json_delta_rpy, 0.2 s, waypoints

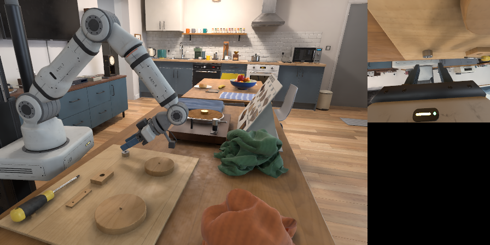R 409 -61 57, -84 0 -55, 0 -100 0, 47. Base. Camera 649 -790 401, -4 94 -33, 100 5 2

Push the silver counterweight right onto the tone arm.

{"arm": {"position": {"x": -1.2, "y": -0.3, "z": -6.2}, "grip": 0.37}}
